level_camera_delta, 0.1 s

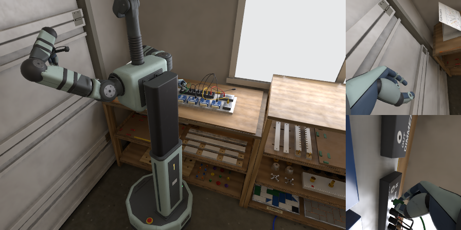R 84 914 1645, 74 65 -15, 21 -2 98, 0, tips 13 31 104, 13 49 105, 6 38 53, -9 36 47. L -642 494 1147, 0 100 0, 49 0 -87, 11, tips 13 -23 105, 13 -56 105, 5 -36 62, -8 -34 55. Base. Camera 996, -2 58 81, 100 3 0

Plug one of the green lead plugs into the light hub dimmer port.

R500503499500500500500t504529485i507470483m500500500r500500500 L500500500500500500499t500501499i500500500m500500500r500500499 B500500500
